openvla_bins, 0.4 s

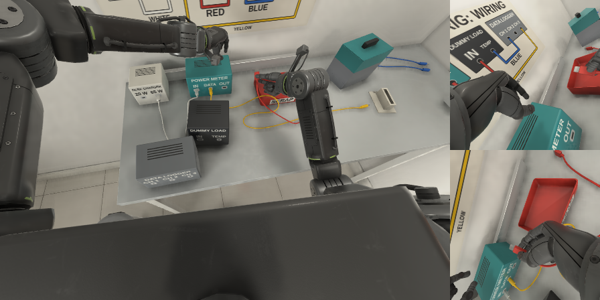R 116 -249 600, -83 -36 43, 48 -7 87, 3, tips 12 33 103, 19 48 104, 4 49 104, -9 36 47, -18 35 43. L -6 -322 585, 21 10 97, -50 87 1, 6, tips 13 -26 104, 13 -53 105, 5 -37 62, -8 -34 55, -18 -33 50. Base. Head -7 64. Camera 559, 0 -43 -90

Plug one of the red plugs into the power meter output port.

96 136 136 86 93 132 0 128 128 128 128 128 128 128 128 128 128 128 128 128 128 128 129 143 158 128 128 128 20 128 128 128 128 128 128 128 128 128 128 128 128 128 128 128 128 128 128 128 128
